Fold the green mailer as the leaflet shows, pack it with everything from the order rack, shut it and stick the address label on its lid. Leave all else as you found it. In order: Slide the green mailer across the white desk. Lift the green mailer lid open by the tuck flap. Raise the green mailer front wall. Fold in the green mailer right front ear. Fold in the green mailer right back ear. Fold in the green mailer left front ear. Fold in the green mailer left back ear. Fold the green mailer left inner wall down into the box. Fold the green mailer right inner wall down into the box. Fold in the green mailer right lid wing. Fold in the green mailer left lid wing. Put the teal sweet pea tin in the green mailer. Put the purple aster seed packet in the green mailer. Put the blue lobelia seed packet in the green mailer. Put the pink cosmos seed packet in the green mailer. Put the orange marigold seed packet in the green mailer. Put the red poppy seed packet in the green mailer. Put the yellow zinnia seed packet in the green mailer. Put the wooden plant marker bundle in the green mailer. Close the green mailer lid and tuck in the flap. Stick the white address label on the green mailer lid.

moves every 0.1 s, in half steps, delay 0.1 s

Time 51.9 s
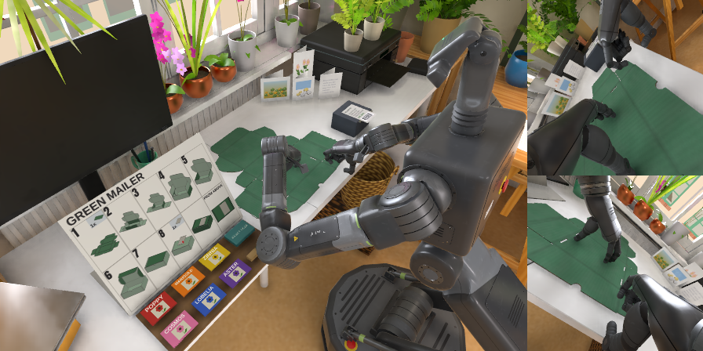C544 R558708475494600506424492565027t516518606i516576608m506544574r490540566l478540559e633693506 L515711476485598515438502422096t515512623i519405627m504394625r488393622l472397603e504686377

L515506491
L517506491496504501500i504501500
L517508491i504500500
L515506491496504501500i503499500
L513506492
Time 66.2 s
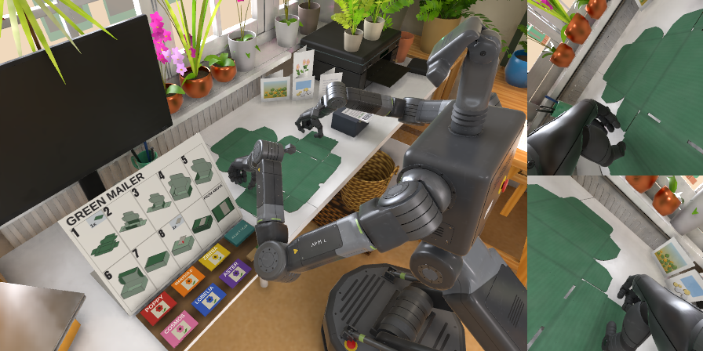C544 R539711525508599493425511565027t516517607i516576608m506544574r490540566l478540559e631680516 L477707457485599491559502420025t515473624i521433625m504433625r488433622l472431609e503686368

R502518510 L464502492499466504500t500496500i500504500m500504500r500504500l500504500
R501512506 L472506492500476502500t500493498i500504499m500502499
L481512495500484502500t500501500i499500500m499500500r500501500l500501500
L489518496t500498500i500501500m500501500
L493522497t501489497i500506498m500503499
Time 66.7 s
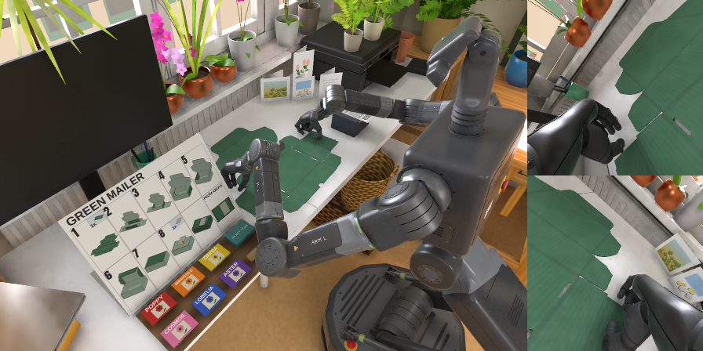C544 R539714527509599493425511565027t516517607i516576608m506544574r490540566l478540559e631680516 L470709455486598488575503434016t515468624i521438625m504438625r488438622l472435609e504687370

L495524497t500501500i500499500m500500501
L495522497t499503501i500498501m500499501
Lt499506502
Lt499505502i500495502
L499514496t499506502i500494502
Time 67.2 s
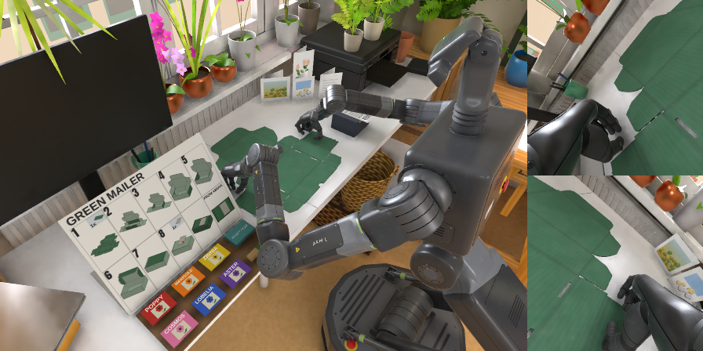C544 R539714527508599493425511565027t516517607i516576608m506544574r490540566l478540559e631680516 L469712455485598488575504434009t516464623i521442624m504438626r488438622l472435609e505687370

Lt499507502i501493502
Lt499508502i501492502
Lt499509502i501492502
R500496498 Li501491502
R497496496 Lt499510503
Lt499510503i501491503
Lt499511503
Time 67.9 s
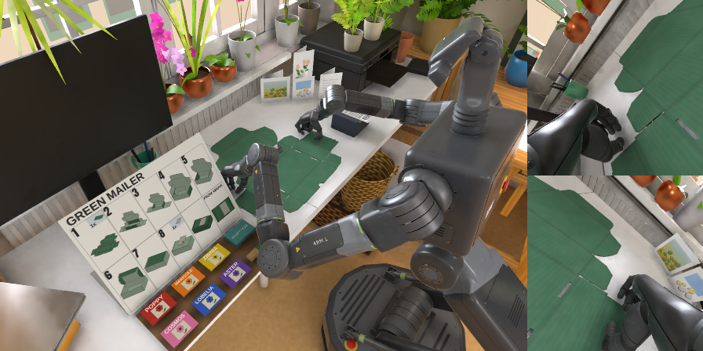C544 R539714527508599493425511565027t516517607i516576608m506544574r490540566l478540559e631680516 L469711455485598488575504434012t515465624i521438625m504438626r488438622l472435609e505687370

R500496498 Lt499512502i500493502
hold
Lt499511501
R500500498 L501508494
R500504498 L501500494t500510501
R500506498 L499498494i500493501
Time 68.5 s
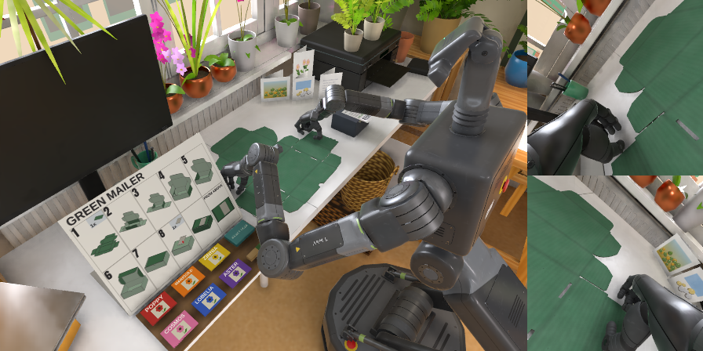C544 R538714527508599493425511565027t516517607i516576608m506544574r490540566l478540559e631680516 L469711455485598488575504434018t514471625i521438626m504438626r488438622l472435609e505687370

L499498496t501503501
R502500500 Lt501499500
Lt501497500i500499500
R502500500 Lt501495500i500501500
L502498498t501494499i500503499
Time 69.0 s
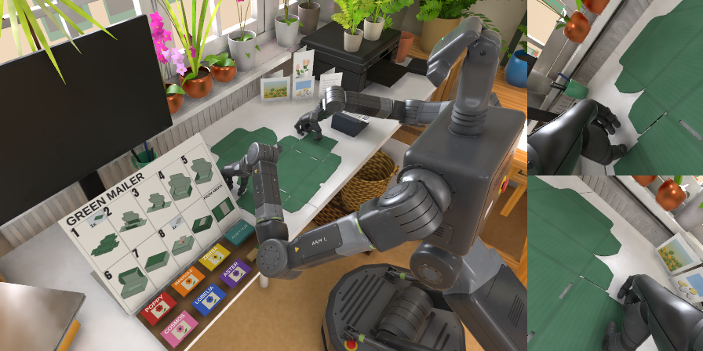C544 R538715527508599493425511565027t516517607i516576608m506544574r490540566l478540559e631681516 L469711455485598487575503434026t515475626i521432627m504438626r488438622l472435609e504687370

R502502498 L504498497t500495499i500504499
R505502495 L505500495t500495499i500504499
R509502492i500501500 L507500495i500503500
R511500492 L507500493t500499500
R511500492 L509500492i500502500
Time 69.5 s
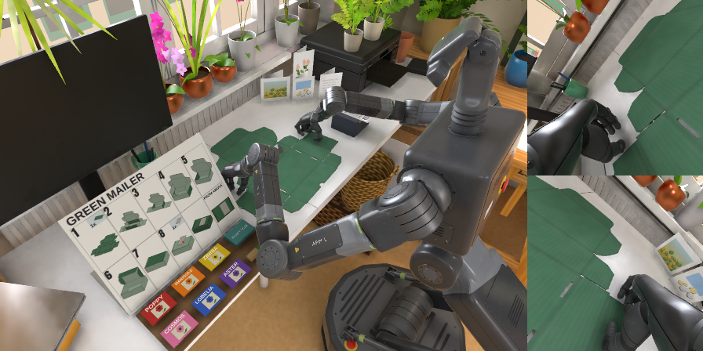C544 R539715526508599493425511565028t516517607i516576607m506544574r490540566l478540559e632681515 L469711454485598487575503434017t515469625i521436626m504438626r488438622l472435609e505687369

R511500492 L509500492
R511500490 L509500492
R511500490 L509500492
R513500490 L511500490i500502499
R514500488i500499501 L513500490
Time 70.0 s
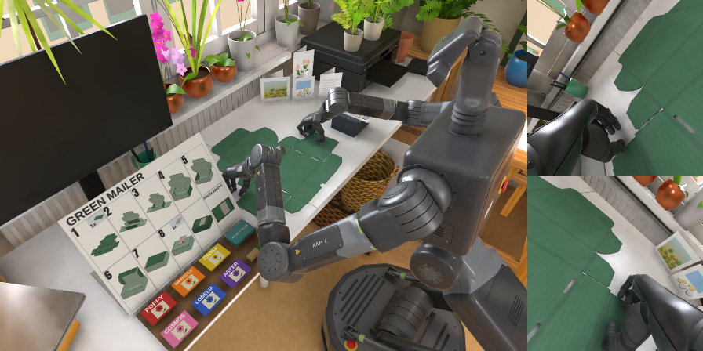C544 R541715525508599493425511565028t516517607i516577607m506544574r490540566l478540559e634681515 L471711453485598488575503434016t515469625i521437626m504438626r488438622l472435609e505688368

R516500487 L514500488
R518500485 L514498488i500499500
R520500485 L516498485t500502500
R521500482 L518498485
R523500482 L520500485t500502500
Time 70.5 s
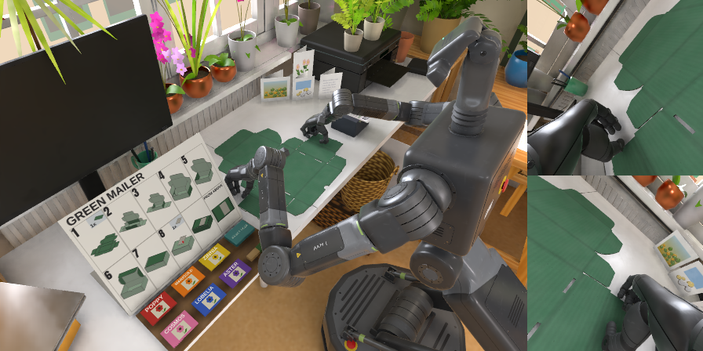C544 R544715522508599493425511565028t516517607i516576608m506544574r490540566l478540559e637682515 L474711450485598487575503434015t515467624i521438625m504438626r488438622l472435609e505689365

R523500480 L520498485
R525500480 L521498482
R525500478 L523500482
R525500478 L521500482
R525500478 L521500482
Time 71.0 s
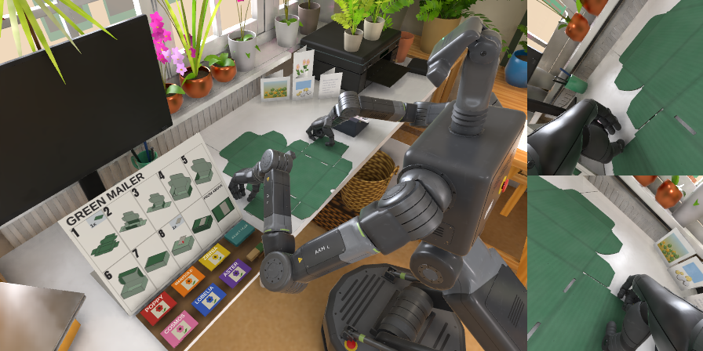C544 R550715517508599493425511565028t516517607i516576608m506544574r490540566l478540559e642683515 L479711446485598488575503434016t515468624i521438625m504438626r488438622l472435609e507690361

R525500480 L521500482
R525500480 L523500482
R525500480 L523500482i500500501
R525500480 L521500482t501501501
R525500480 L521500480i500501500
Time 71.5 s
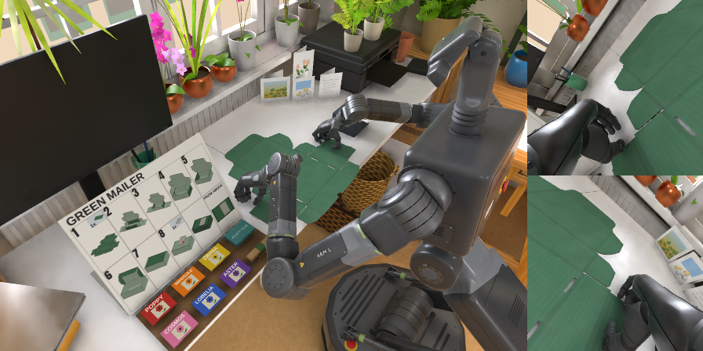C544 R555715513508599493425511565028t516517607i516576608m506544574r490540566l478540559e646683515 L484711443485598488575503434016t515469624i521437625m504438626r488438622l472435609e508691358

R525500480 L523502480
R525500480 L523500482
R525500480 L523500482t500501500i500502500
R525500478i500499500 L521500482
R525500478 L521500482i501500500
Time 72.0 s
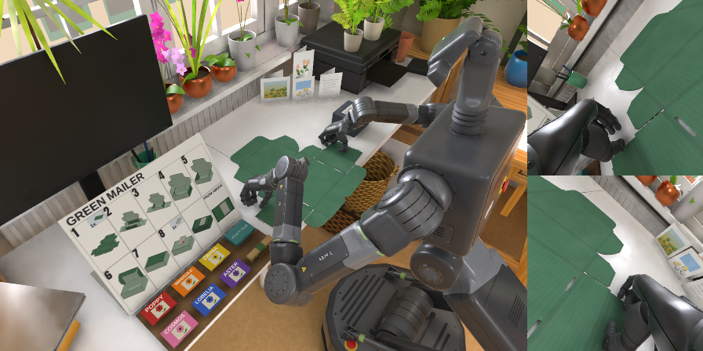C544 R561715509508599493425511565028t516517607i516576608m506544574r490540566l478540559e651683514 L489711439485598488575503434015t515468625i521438626m504438626r488438622l472435609e509692355

R525500480 L521500482
R523498482 L521500482
R522498484 L520500485
R518500485 L516500487i499501500
R516500485i500501500 L514500488
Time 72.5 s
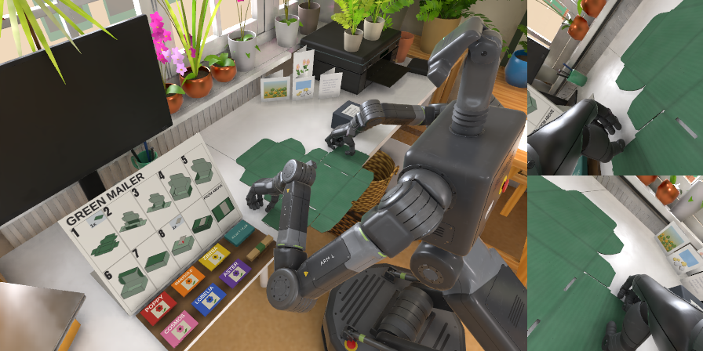C544 R566715504508599493425511565027t516517607i516576607m506544574r490540566l478540559e655683514 L493711435485598488575503434016t515468625i522438626m504438626r488438622l472435609e510693352

R516498485 L514500488i499501499
R514498488 L512500488
R513500490 L511498490
R509500492 L509498492t500501500
R507500495 L505500495
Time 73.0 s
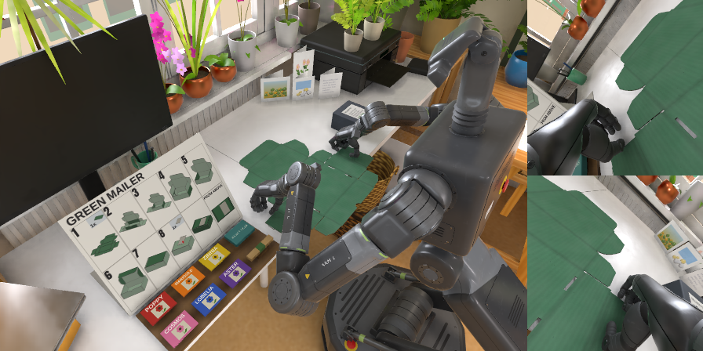C544 R570715501508599493425511565028t516517607i516577607m506544574r490540566l478540559e658683513 L497711432485598487575503434015t515468624i521439625m504438626r488438622l472435609e511693349

L504500497i500499501
R504498497i500499501
hold
Li501500500
hold
R500496500 L500496500
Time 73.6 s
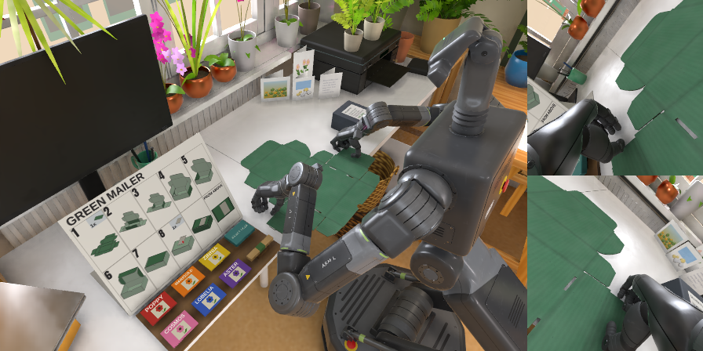C544 R570715501508599493425511565028t516517607i516576608m506544574r490540566l478540559e658683513 L497711432485598487575503434015t515468624i521438625m504438626r488438622l472435609e511693349

R496486503 L498484502
R489474506 L495472505t500504500i500495500m500496500r500496500l500496500
R471466509500498502500 L497462509504504497500t500505500m500495500r500495500l500495500
R453468512500496502500 L504460512503510495500t500503500i500497500m500497500r500497500l500497500
R439470514502494502500 L509460515505512493500t500507500i500494500m500494500r500494500l500494500
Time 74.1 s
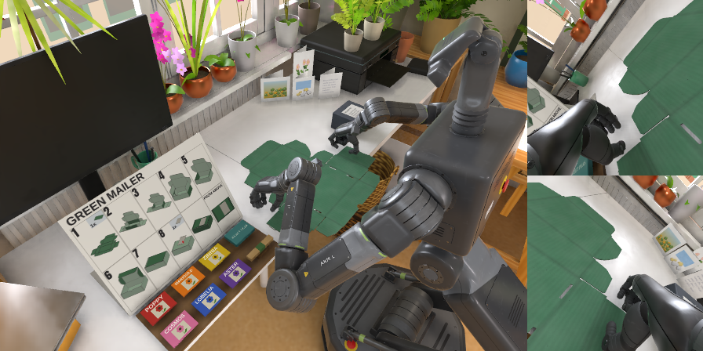C544 R566710503508599493424511564027t516517607i516576608m506544574r490540566l478540559e653683514 L497706433487598489574503433024t515472624i521434625m504434626r488433622l472431609e509692352

R432470515503494504500 L509458517505514493500t500503500i500497500m500497500r500497500l500497500
R432470515503494504500 L509458517505514491500t500508500i500492500m500493500r500492500l500492500
R432470517503494504500 L509458515505514491500t500502500i500498500m500498500r500498500l500498500
R432470515503494504500 L511460514505514491500t500507500i500493500m500493500r500493500l500493500
R430470516 L508464513505512493500t500511500i500490500m500490500r500490500l501493500
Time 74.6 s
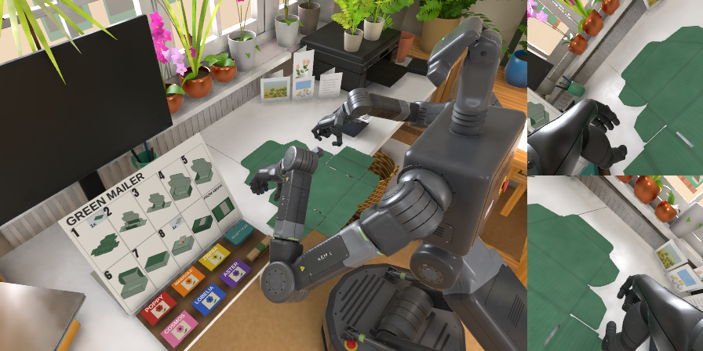C544 R551705506507600495421508561027t516517607i516576608m506544574r490540566l478540559e640683515 L499697437491599493567501425037t515479624i521427625m504428626r488427622l472425609e507690356

R430470516503494504500 L506476509t500513500i500488500m500488500r500488500l501489500
R438474516
R461484510 Lt500504500l500496500
Ll500498500
hold
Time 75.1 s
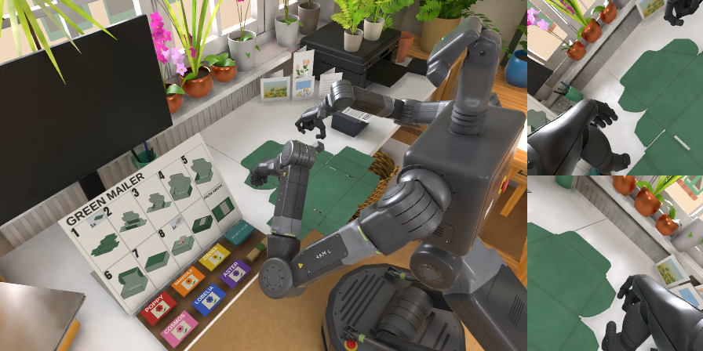C544 R537699510505600496419507559027t516517607i516576608m506544574r490540566l478540559e626680515 L499694439494600495563500423063t515492624i521415625m504415626r488414622l473412609e506689358

R502498500500500502500
R502498500
L502498500
B494500500
B480502501
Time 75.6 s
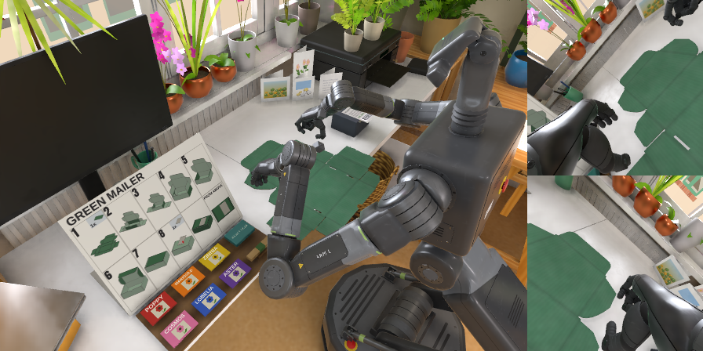C544 R537700510505600496419506559027t516517607i516576608m506544574r490540566l478540559e627680515 L500694439494600495563500423063t515492624i521415625m504415626r488414622l473411609e506689358

B464503503
B455503504
B457503503
B469502502
B485501501
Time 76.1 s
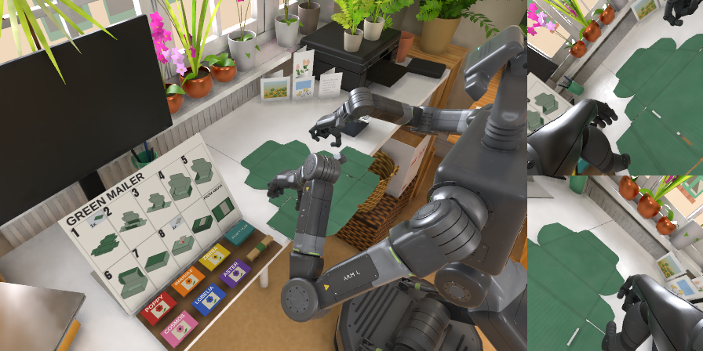C544 R550698495504600497419505558027t516517607i516576608m506544574r490540566l478540559e637680503 L513693424493600496564501423063t515492624i521415625m504415626r488414622l473412609e518689345

hold
hold
hold
hold
hold
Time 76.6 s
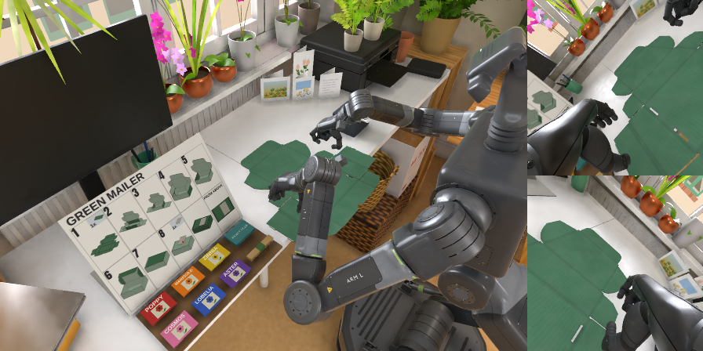C544 R550700495505600496419506558027t516517607i516576608m506544574r490540566l478540559e639680501 L513694424494600495564500423063t515492624i521415625m504415626r488414622l473412609e520689343

hold
hold
hold
hold
hold
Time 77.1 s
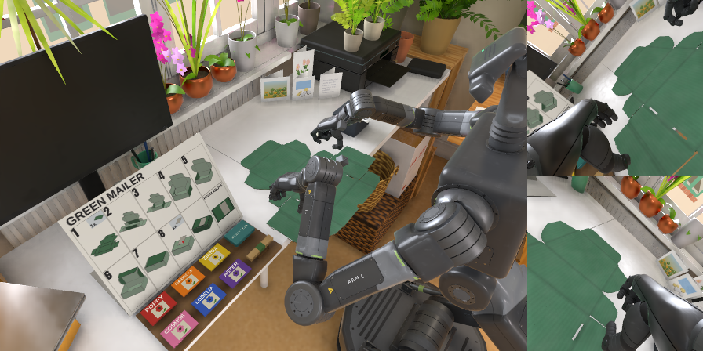C544 R550699495505600496419506558027t516517607i516576608m506544574r490540566l478540559e639680501 L513694423494600495564500423063t515492624i521415625m504415626r488414622l473412609e520689343

Lt501499500i500499500
Lt519494501i500489499m500494500r500498500
Lt544468493i502471493m500479501r499487500l498497499
Lt553444476i504453479m500456494r498472497l495489495
Lt533428460i505456473m500449484r496458487l491476486
Lt497433456i503474481m501462481r496458478l490472480
